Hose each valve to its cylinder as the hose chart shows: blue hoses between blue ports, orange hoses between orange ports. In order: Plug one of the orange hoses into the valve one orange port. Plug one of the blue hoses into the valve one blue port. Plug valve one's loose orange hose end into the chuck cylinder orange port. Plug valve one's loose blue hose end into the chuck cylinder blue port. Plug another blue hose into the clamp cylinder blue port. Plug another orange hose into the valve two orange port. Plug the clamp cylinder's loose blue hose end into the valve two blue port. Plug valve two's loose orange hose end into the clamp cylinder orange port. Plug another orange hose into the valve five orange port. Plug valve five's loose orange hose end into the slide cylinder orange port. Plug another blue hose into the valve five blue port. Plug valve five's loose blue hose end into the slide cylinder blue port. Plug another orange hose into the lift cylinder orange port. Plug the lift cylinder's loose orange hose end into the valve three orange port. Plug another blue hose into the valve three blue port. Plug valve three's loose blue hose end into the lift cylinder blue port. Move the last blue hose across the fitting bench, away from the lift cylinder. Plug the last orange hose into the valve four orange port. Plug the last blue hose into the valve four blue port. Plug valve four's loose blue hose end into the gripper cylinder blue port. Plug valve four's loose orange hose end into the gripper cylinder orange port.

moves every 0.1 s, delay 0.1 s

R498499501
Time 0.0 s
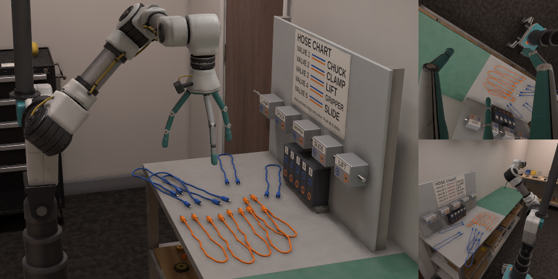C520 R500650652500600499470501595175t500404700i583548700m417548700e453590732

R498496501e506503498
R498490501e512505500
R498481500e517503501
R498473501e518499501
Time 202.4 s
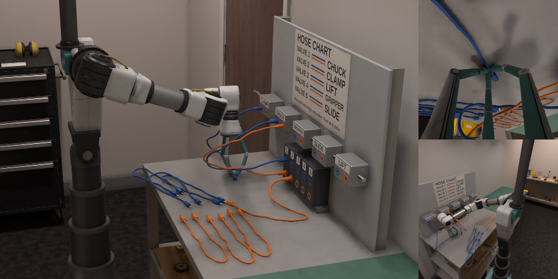C520 R525751848504596473562476425003t500495698i510507697m495503698e502666779

R496468508500491500500i486491494e506482502
R493454511500487500500t500504499e508475503
R490446513500483500500e509471503
R486439514500479500500e510462503
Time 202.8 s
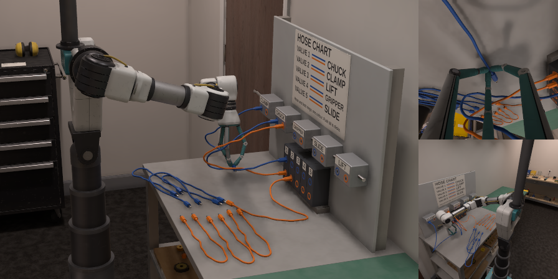C520 R524740850508596474570476433003t500495699i510506697m495503698e504661779

R484435512500477500500t500504499e512449502
R485432507500476500500e513437497
R487432499499476500500e512437490
R491435486499476500500e512438478
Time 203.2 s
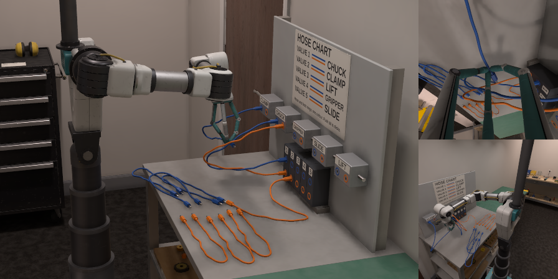C520 R520718854515596477586476455003t500494699i510506697m495502698e508645779

R496441472499476501500
R503452457499476501500i486492494e514460448
R509465446500476501500e513474435
R516482438500476501500
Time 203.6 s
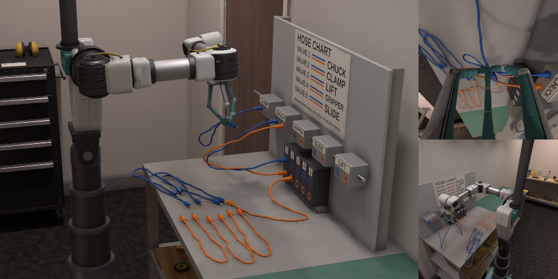C520 R520699844521596482595476481003t500494699i510506697m495502698e512626768

R520499436499476501500
R525511438499476500500
R528521443499476500500
R531530451499476500500
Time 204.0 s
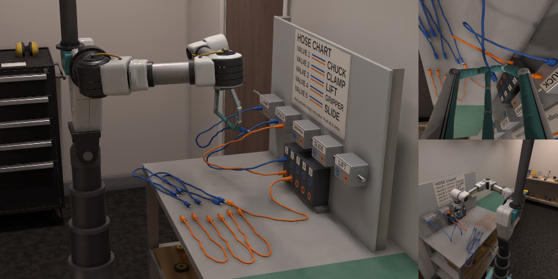C520 R528699823525596489597476510003t500494699i510506697m495502698e515624742

R533536458499476500500
R535540468499475500500
R537541476500475500500
R539540487500475499500
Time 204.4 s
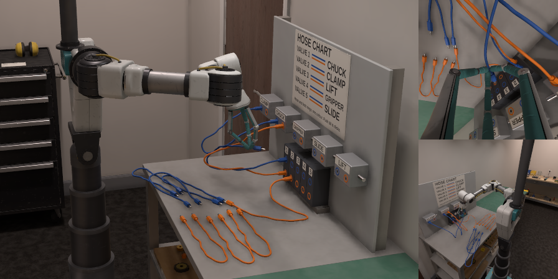C520 R540711809527596496590477537003t500494699i510506697m494502698e513631723

R539538496500476499500i486491494
R536531503500477499500
R532524506500478499500
R525515506501482499500
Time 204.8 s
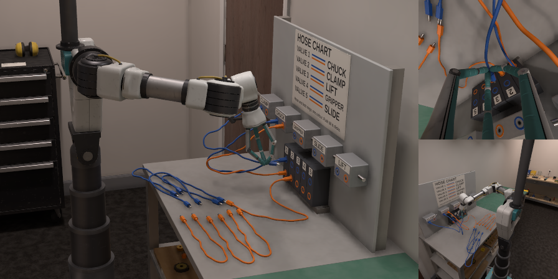C520 R554724808527596503576477561002t500494699i509506697m494502698e511638718

R517508505501487499500
R509502503
R503500502500497500500
R499499501
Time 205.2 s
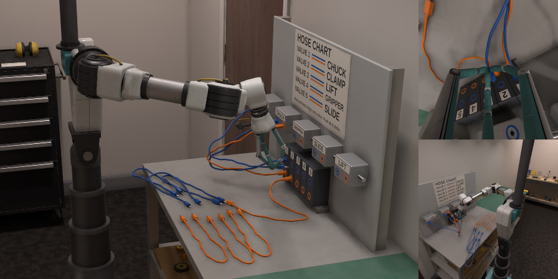C520 R560727809526596508566476571003t500494699i509506697m494502698e511640718

R498499501500499499500
hold
hold
R499498500500500500500
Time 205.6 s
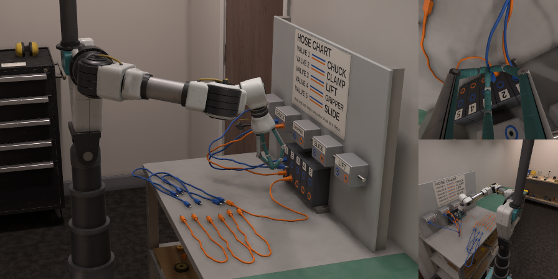C520 R560727809527596508565476572003t500494699i510506697m494502698e511640718

hold
hold
hold
R501499502500495499500
R504499504500490498500
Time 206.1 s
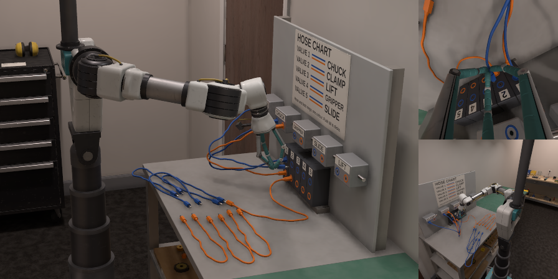C520 R560727809526596508565476572003t500494699i510506697m494502698e511640718

R507498505501486497500
R508498505501486497500
R505498503501490498500e499497496
hold
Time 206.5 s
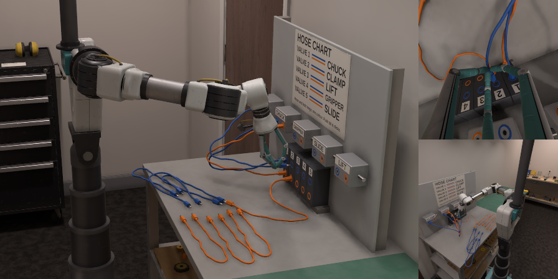C520 R562727811527595512554474580003t500494699i510506697m494502698e511640717

R500498501
hold
hold
hold
hold
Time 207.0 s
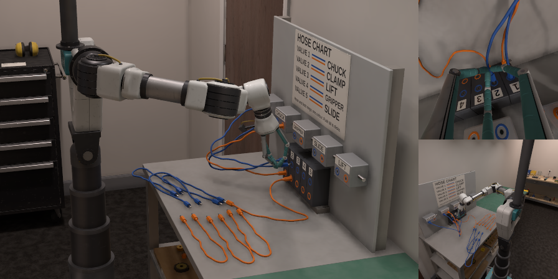C520 R563727811528595514551473582003t500494699i510506698m494502698e511639717

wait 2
R500500501
R501501501
R502502501
R502502501
R502502501
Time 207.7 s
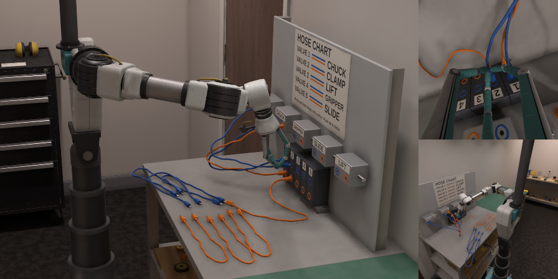C520 R564728811528595514551473582003t500494699i510506698m494502698e511639717

R502501501
R503499501
R504497502
R505495502
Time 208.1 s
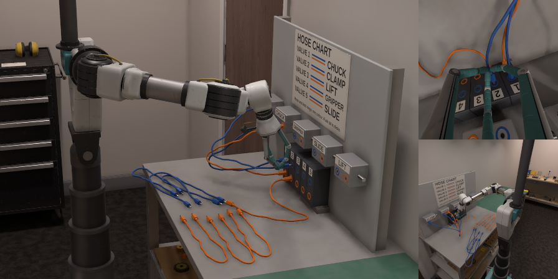C520 R565728811527595514551473582003t500493699i510505698m495501697e511640718

R506494502
R507495502i485493494
R508496502
R506497502
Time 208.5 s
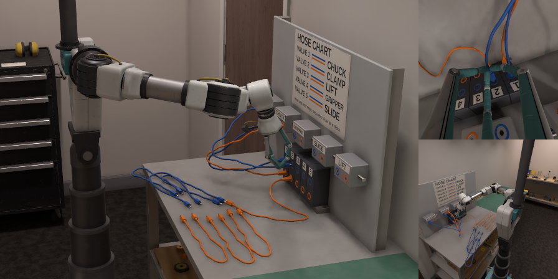C520 R566727812527595514551473582003t500492699i510504697m495500697e511639719

R504497502
hold
hold
hold
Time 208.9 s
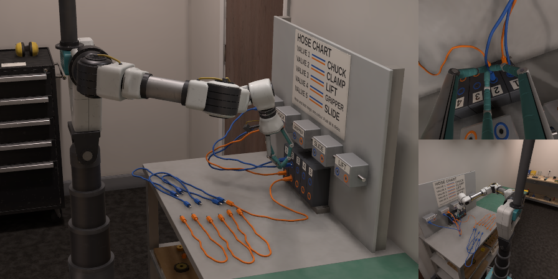C520 R567727812527595514551474582003t500492700i510503697m495499697e511639719

hold
R501499501502498494500t500495500i501504502m493508503
R499500500503497489500t500489500i505507503m488512503
R495502499505495481500t500489499i504509502m486514503
R490505499506493475500t500496500i504505501m489512502
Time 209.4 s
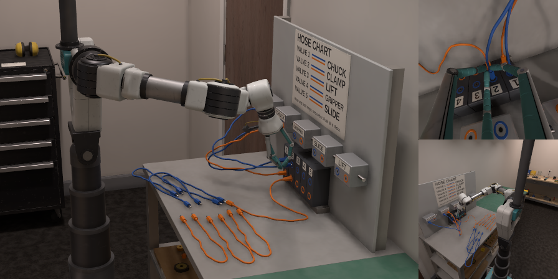C520 R568727812532594516548470582013t500486700i513506699m490503699e511640717

R487505499506492470500t500501500i501500500m497504501
R486505499505493468500i499498500m503497500e483534474
R487505500503494467500t500501500m505495499
R489506501502494467500
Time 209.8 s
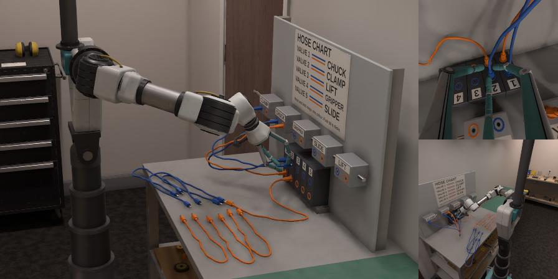C520 R567728812558578524529453583026t500482699i516510700m482513701e506649708

R491506501501495467500
R492506500500496467500e487538501
R493507501499498466500e490537509
R494507501498499467500
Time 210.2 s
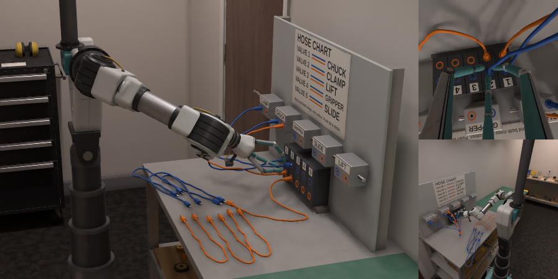C520 R565728812581551529505445584022t500483699i515509700m485509700e501662706

R495506502497500472500
R495503501498500478500
R497501501499500487500
hold
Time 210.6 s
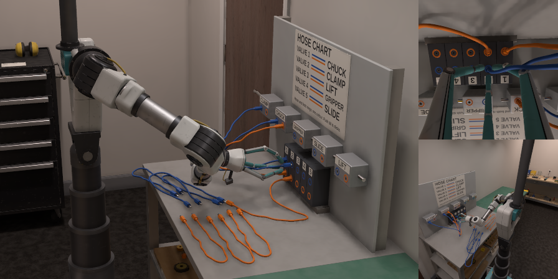C520 R565729812593522528486450585021t500483699i514509700m485509700e499673711

Ri501500499
R498499500499500499500
hold
hold
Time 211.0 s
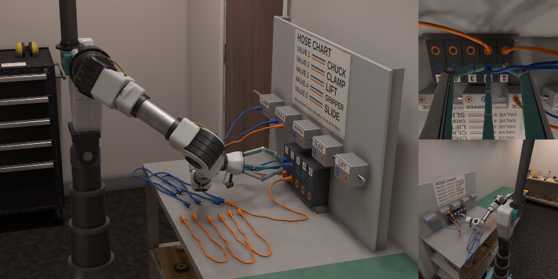C520 R565729812594517529483451585021t500483699i514509699m485509700e498674712

R499499501i501499500
Rt500508501i493495501m508495500
hold
Rt500509500i492496500m507495500
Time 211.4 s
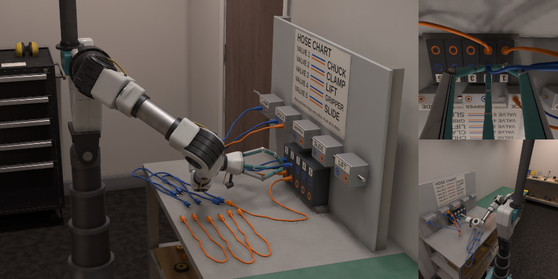C520 R565729812594517528483451586012t500488700i511506700m489506700e498674712

Rt500504499m503498500
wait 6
R502499501
R506498502501501500500
R509498503
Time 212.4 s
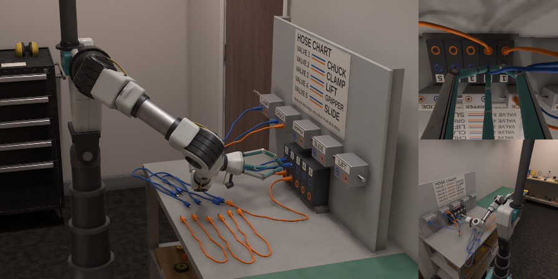C520 R565729812594517528483451586005t500492700i508504700m493504700e498674712

R512497503m503498500
R514496502t500502500i496498499m505498499
R516495502t500504499i492497498m505498499e504493501
R517496502t500507499i487497497m503499501e505492502
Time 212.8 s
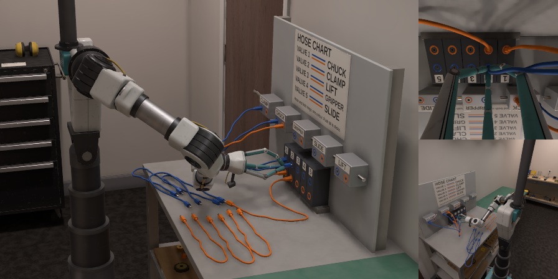C520 R567728812594517528484450585004t500491700i511504701m496502697e499674713

R518497502t500509498i484497496
Rt500511497i483498495
Rt500512496i482498495m500500502
Rt500501499
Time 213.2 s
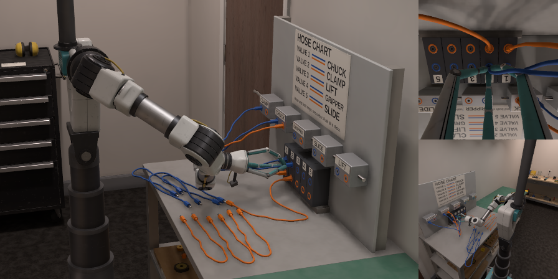C520 R568728813594518529483450585002t500493700i510506701m498502697e500673713

Rt500501498i486497496
hold
R512499502500501499500t500503497
R508500501t500506498
R502501500t500508498
R497502500
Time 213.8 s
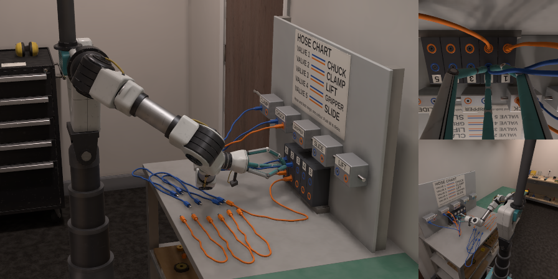C520 R568727813594518529483451585002t500491699i510505700m497501697e500673713

R493503500
R493502501t500501501
Ri489494496m503497500
Ri494493497m505497498
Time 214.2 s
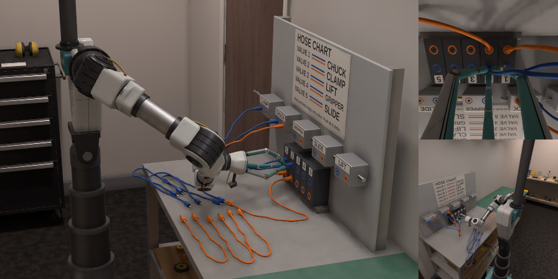C520 R568728812595517528484451585003t500493699i506509700m495504699e499674713

Rt500503499i500496499m504498498
Rt500504498i501497500m504498498
Rt500506497i508505500m499501500
Rt500507496i506503498m498501500
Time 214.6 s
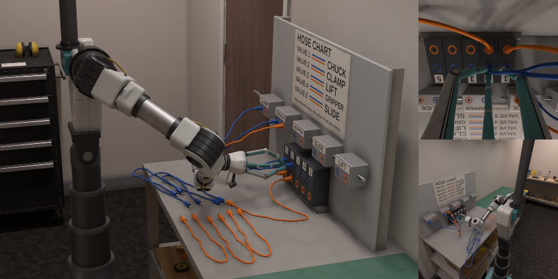C520 R567728812595517528484451585002t500493700i503509699m495503699e499674713

Ri507503498
Ri509504499m499498500
Rt500501501i511506502m501497500
Rt500498502i508504502
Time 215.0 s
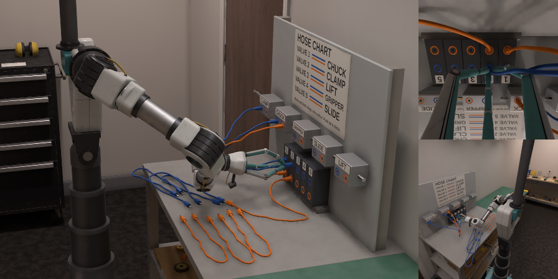C520 R567729812595517528484451585008t500497697i513514698m493504700e499674713

Rt500495504m502500500
Rt500493504
Rt500498500i502499500
Rt500502498m503502499
